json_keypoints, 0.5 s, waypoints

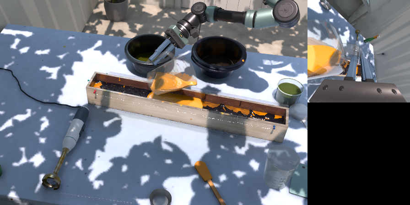R 383 -246 252, 70 -57 -44, -5 -65 76, 10. Camera 1489 -66 1143, -70 -11 -70, -17 98 1
{"arm": {"points": [299.2, -178.3, 304.7, 383.8, -236.6, 241.0, 382.2, -255.9, 263.6]}}

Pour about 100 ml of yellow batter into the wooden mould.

{"arm": {"points": [299.0, -178.6, 305.9, 383.6, -239.8, 245.8, 382.5, -252.8, 260.9]}}
